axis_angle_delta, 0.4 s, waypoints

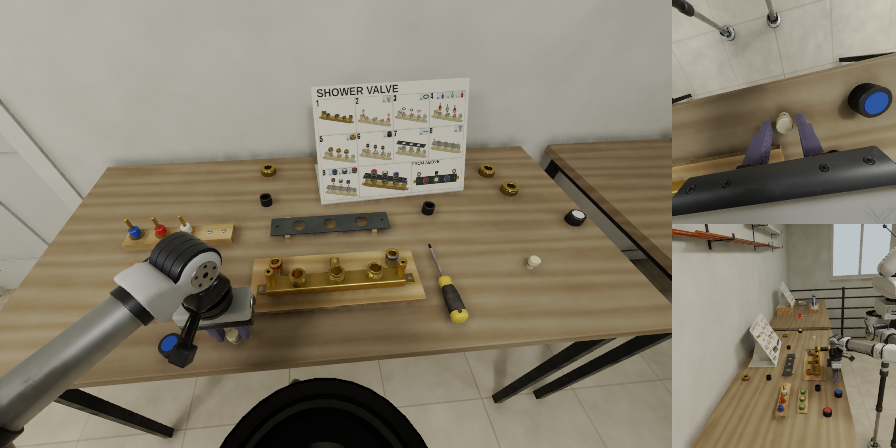R 486 160 32, 0 0 -100, 0 100 0, 34. Base. Head -6 47. Camera 249 -8 562, 68 -7 -73, -10 -100 0

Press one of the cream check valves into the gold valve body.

position: 0.0 0.0 0.5; gripper: 1.0
base: 0.0 0.0 0.0
